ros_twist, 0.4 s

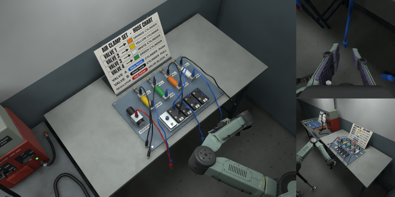R 644 92 772, 18 52 -83, 86 -50 -13, 31. Base. Camera 185 543 2236, 48 -12 -87, -32 -95 -5

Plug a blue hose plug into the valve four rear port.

twist: {linear: {x: 0.013, y: 0.047, z: -0.071}, angular: {x: -0.04, y: 0.02, z: 0.02}}
gripper: {position: 0.031}
cmd_vel: {linear: {x: 0.000, y: 0.000}, angular: {z: 0.000}}
